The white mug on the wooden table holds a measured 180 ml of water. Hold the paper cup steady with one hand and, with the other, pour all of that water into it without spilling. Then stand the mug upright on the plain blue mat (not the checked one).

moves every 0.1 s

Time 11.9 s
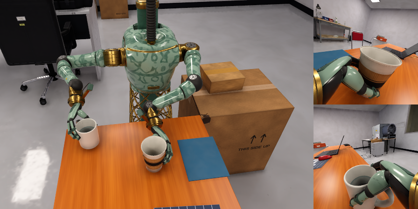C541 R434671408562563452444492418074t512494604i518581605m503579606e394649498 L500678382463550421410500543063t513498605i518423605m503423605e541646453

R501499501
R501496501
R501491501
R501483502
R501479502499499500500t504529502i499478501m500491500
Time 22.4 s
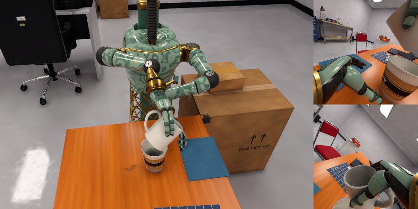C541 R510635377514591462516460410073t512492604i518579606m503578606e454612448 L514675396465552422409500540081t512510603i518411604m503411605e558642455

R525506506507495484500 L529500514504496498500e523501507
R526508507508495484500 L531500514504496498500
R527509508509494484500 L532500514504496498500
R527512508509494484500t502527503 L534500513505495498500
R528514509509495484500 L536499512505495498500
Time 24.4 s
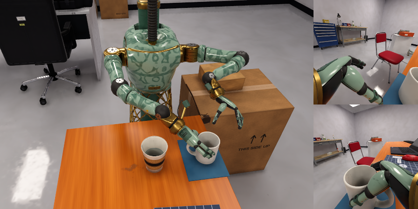C541 R546670388576564511521492402073t512492604i517579606m503578606e465643442 L571669415482567428403500524081t512510603i518411604m503411605e597637489

hold
hold
hold
L498499502
hold
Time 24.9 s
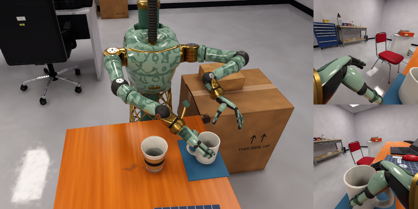C541 R547670388576564511521492402073t513492604i518579606m503578606e465643442 L571669415482567428403500524081t512510603i518411604m503411605e597637489

hold
hold
R498501503t501513503i500490501m500497500
R497501503t499500500i500499500m500499500
Rt500499499i500501500m500502500
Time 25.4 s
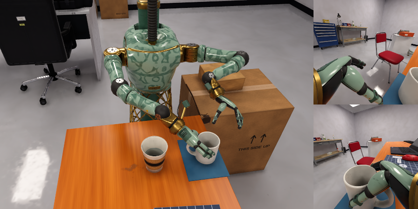C541 R546670388576564511521492403076t513491604i518581605m504579606e465643442 L571669415482567428403500524081t512510603i518411604m503411605e597637489

R497499503t500497498i500502500m500503500
R493496503t500496498i499500501m500504500
R488491502t500493496i500509497m500512498
R480481501t501486492i500520490m500520492
R474473500t501489494i500521489
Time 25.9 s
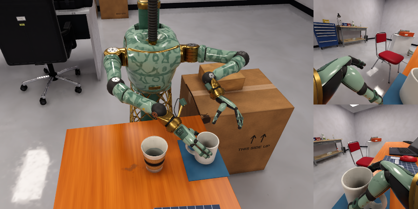C541 R542666388576564511521492402080t513483600i518591603m503591604e460641441 L571669415482567428403499524081t512510603i518411604m503411605e596637488

R471469499t497495497i500512493m500511494 L499500501
R471468499t499500499i500502498
R475470500i500498501
R480474500t501500500
R486481500
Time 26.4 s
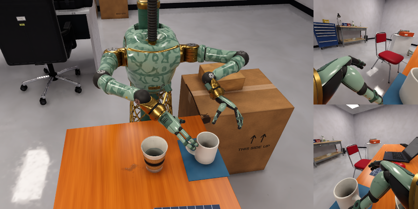C541 R528650386576564511521492402080t513478596i518601597m503602598e448633441 L571669415482567428403500524081t512510603i518411604m503411605e597637489

R491488501
R495495502
hold
hold
hold
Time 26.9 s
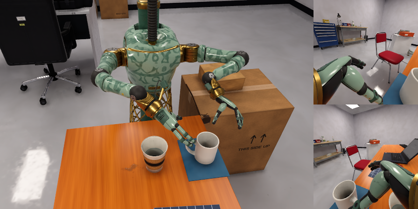C541 R526647386576564511521492402080t513477596i518601597m503602598e447632441 L571669415482567428403500524081t512510603i518411604m503411605e597637489

hold
R498500502
R497500502
hold
hold
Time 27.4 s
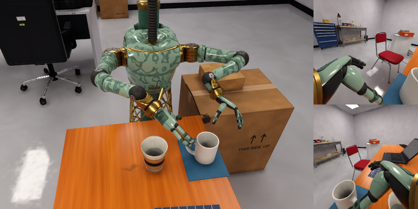C541 R526647386576564511521492402080t513477596i518601597m503602598e447632441 L571669415482567428403500524081t512510603i518411604m503411605e597637489

hold
R499500503
hold
hold
hold
